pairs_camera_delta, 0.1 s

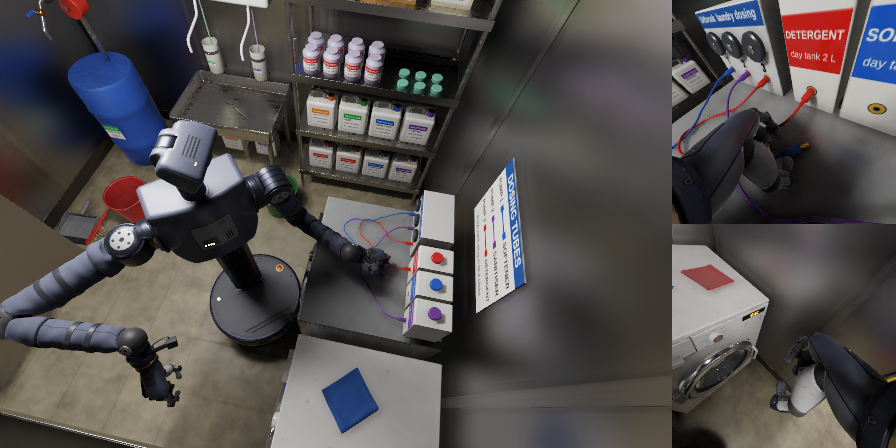R -471 487 991, 21 45 87, 16 86 -48, 17, tips 17 24 106, 17 69 107, 6 44 74, -10 40 66, -22 39 59. L 189 192 1375, 24 72 65, -74 58 -36, 16, tips 17 -25 107, 17 -69 108, 6 -43 74, -10 -41 66, -22 -39 59. Base. Camera 1303, 4 -49 -87

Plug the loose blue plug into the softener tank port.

R: position x=+0 y=+0 z=+0 grip=+1 thumb thumb_x=+0 thumb_y=+0 thumb_z=+0 index index_x=+0 index_y=+0 index_z=+0 middle middle_x=+0 middle_y=+0 middle_z=-1 ring ring_x=+0 ring_y=+0 ring_z=-1 little little_x=+1 little_y=+0 little_z=+0 | L: position x=+3 y=+5 z=+3 rotation rx=+0.0 ry=+0.3 rz=+0.4 grip=+1 index index_x=+0 index_y=-1 index_z=+0 middle middle_x=+0 middle_y=+0 middle_z=+0 ring ring_x=+0 ring_y=+0 ring_z=+0 little little_x=+0 little_y=+0 little_z=+0
